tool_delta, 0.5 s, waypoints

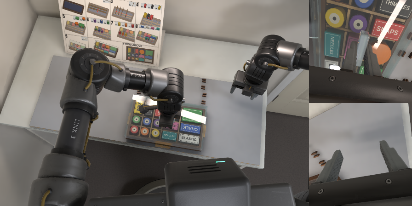R 327 1020 426, 0 100 0, 94 0 -34, 69. L 36 1031 325, 0 100 0, 17 0 99, 13. Base. Camera 1113, -1 93 36, 100 1 0

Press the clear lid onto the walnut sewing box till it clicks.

R500500500500500500501 L500500500500500500487 B500500500
